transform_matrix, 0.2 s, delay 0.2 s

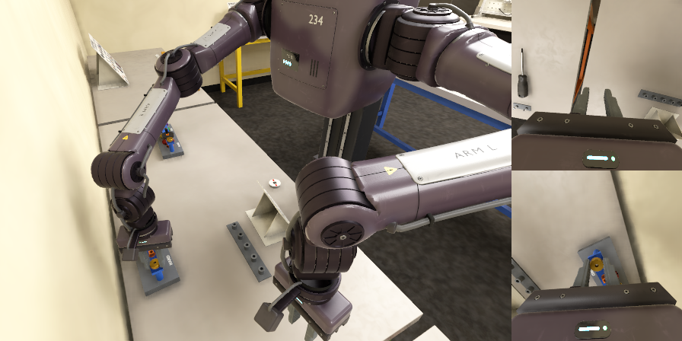R 565 -20 89, 0 0 -100, 88 -47 0, 24. L 430 344 211, 0 0 -100, 0 -100 0, 28. Base. Camera 630 475 699, -49 -63 -60, -79 61 0
right matrix: 0.466 0.885 -0.001 0.565 0.885 -0.466 0.000 -0.020 0.000 -0.001 -1.000 0.089; gripper: 0.024
left matrix: 1.000 -0.003 0.003 0.430 -0.003 -1.000 -0.002 0.344 0.003 0.002 -1.000 0.211; gripper: 0.028
base: 0.000 0.000 0.000

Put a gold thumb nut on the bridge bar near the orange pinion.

right matrix: 0.667 0.745 -0.002 0.565 0.745 -0.667 -0.001 -0.020 -0.002 -0.001 -1.000 0.089; gripper: 0.018
left matrix: 1.000 -0.003 0.003 0.430 -0.003 -1.000 -0.001 0.344 0.003 0.001 -1.000 0.211
